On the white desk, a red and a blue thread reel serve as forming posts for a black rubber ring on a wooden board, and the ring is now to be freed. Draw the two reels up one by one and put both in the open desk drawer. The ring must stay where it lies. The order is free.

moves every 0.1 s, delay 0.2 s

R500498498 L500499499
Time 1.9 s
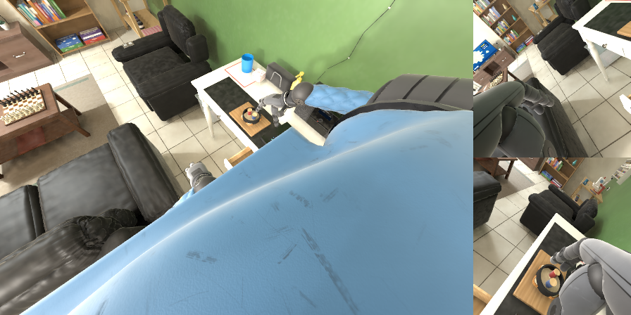C564 R530644372500600500439500580096t517487622i529606624m506607625r482607621e606573310 L464650298500600500560500420096t517513622i529394624m506393625r482393621e425611221

hold
Rr501490501
Rr504458495
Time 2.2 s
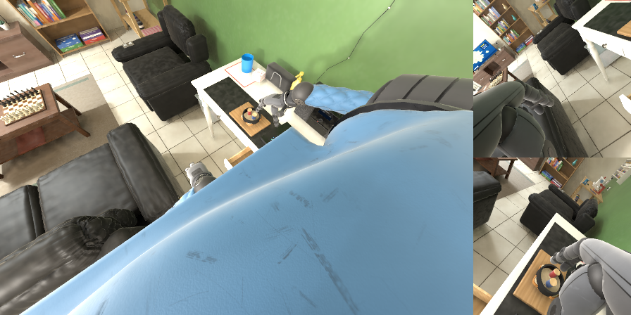C564 R530644372500600500439500580096t517487622i529606624m506607625r482607621e606573309 L464650298500600500560500420096t517513622i529394624m506393625r482393621e425611221

Rr505436468
R500499499r504446448
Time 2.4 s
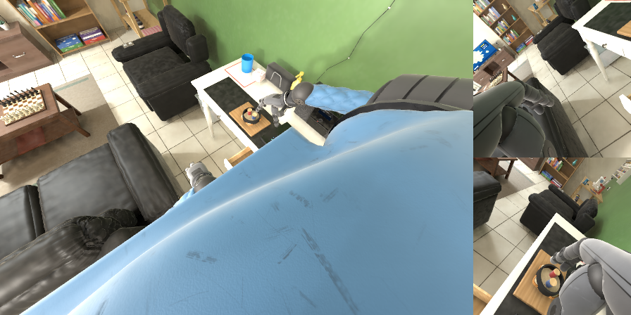C564 R530644372500600500439500580096t517487622i529606624m506607625r483593622e606573309 L464650298500600500560500420096t517513622i529394624m506393625r482393621e425611221

Rr501474452
hold
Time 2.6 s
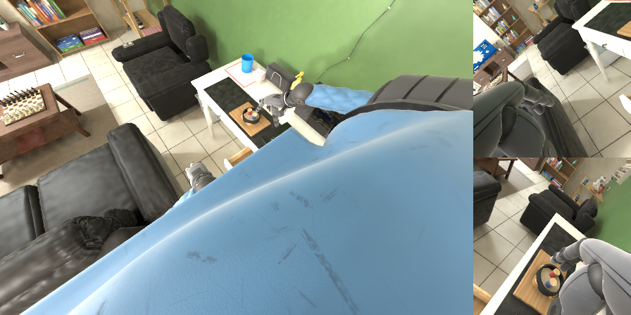C564 R530644372500600500439500580096t517487622i529606624m506607625r487544594e606573310 L464649298500600500560500420096t517513622i529394624m506393625r482393621e425611221

Rr500500492
Rr500500497
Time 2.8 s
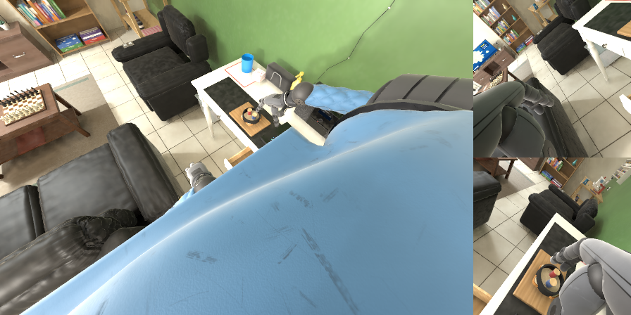C564 R530644372500600500439500580096t517487622i529606624m506607625r487540569e606573310 L464650298500600500561500420096t517513622i529394624m506393625r482393621e425611221

R498497503500502500500t500506502i499494501m500494500r500500499 L495499495
R497496511500506499500t500511502i499489501m500488500 L488499489
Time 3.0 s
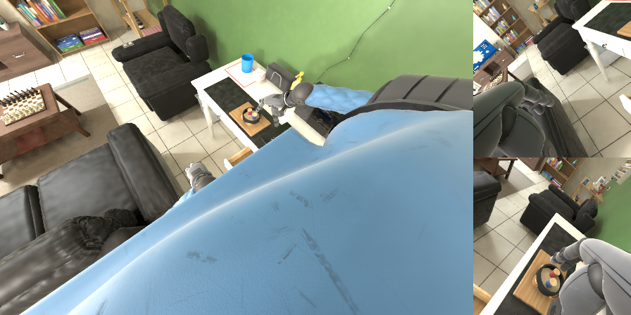C564 R530644372500600500439500580096t517487622i529606624m506607625r487540567e606573310 L464650298500600500561500420096t517513622i529394624m506393625r482393621e425611221

R496497519501510499500t500512502i499489501m500488500 L479500483
R495498524501514498500t500511500i499488500m500488500 L470500479
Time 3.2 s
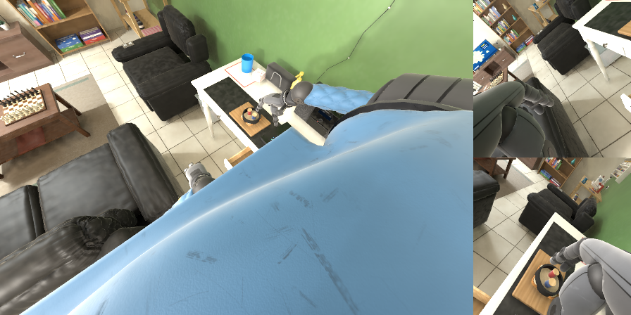C564 R530643375501600500443501582092t517492623i528600625m506601625r487540567e604574310 L462649296500600500561500420096t517513622i529394624m506393625r482393621e423611219

R495498526500516498500t500510500i499488500m500488500 L468500475e471495474
R495497525500517498500t500509500i499489500m500488500 L470500473
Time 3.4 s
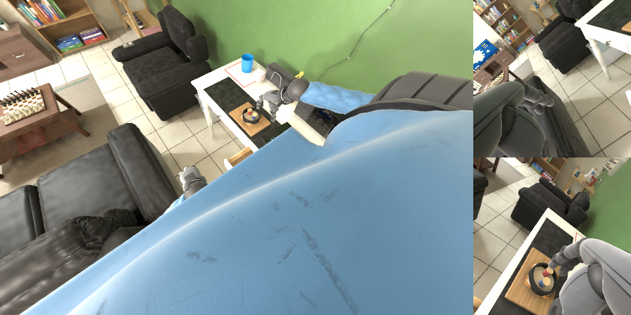C564 R529643381502600500452501588077t517500624i528593625m506594625r487540567e600579311 L455650292500600500561500420096t517513622i529394624m506393625r482393621e418611213

R495497524501518498500t500511500i499489500m500488500 L474499477
R495498523501518498500t500511500i500495500m500495500 L480498484
